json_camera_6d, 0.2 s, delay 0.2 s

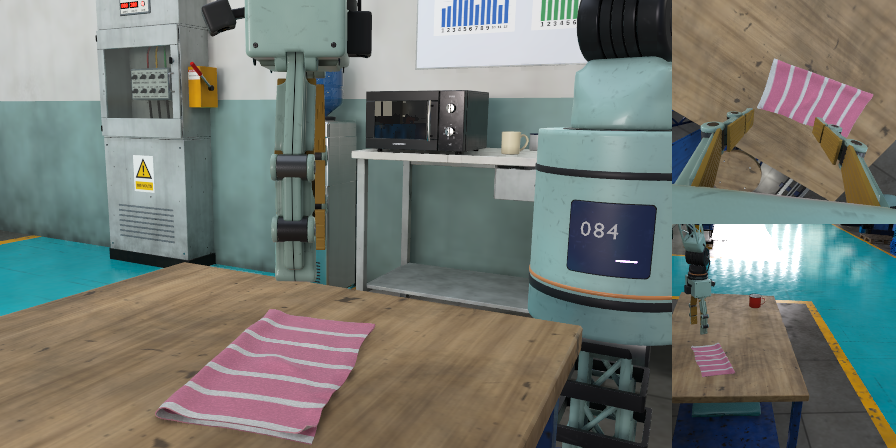R -30 18 577, 0 99 17, 5 -17 98, 114. Camera 1026, 0 -98 -18
{"arm": {"position": [-0.030, 0.018, 0.577], "rotation": [-0.999, -0.012, 0.051, 0.052, -0.170, 0.984], "gripper": 0.114}}

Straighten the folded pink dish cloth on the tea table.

{"done": true}
